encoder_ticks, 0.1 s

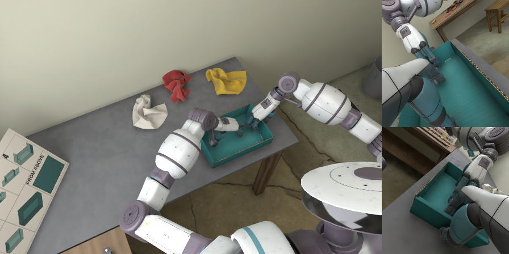R joints 74 39 -48 92 88 -80 -61, 693 -130 767, 0 1 -100, -15 99 1, 15, tips 22 42 152, 30 77 154, 6 78 153. L joints 74 37 -55 101 77 -67 -35, 673 36 760, 0 -2 -100, -13 99 -2, 111, tips 21 8 153, 30 -123 155, 6 -124 153. Torso joints 404. Base. Camera 47 354 2007, 51 -12 -85, -29 -96 -4
2887,2487,1501,3098,3052,1136,1355,15,22,42,152,30,77,154,6,78,153,2887,2463,1427,3192,2919,1282,1645,111,21,8,153,30,-123,155,6,-124,153,404,0,0,2048

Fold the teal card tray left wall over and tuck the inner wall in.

2891,2487,1502,3097,3053,1132,1356,0,24,61,145,29,61,148,6,72,151,2886,2459,1419,3181,2914,1278,1643,109,22,7,154,30,-123,155,6,-123,155,403,0,0,2048
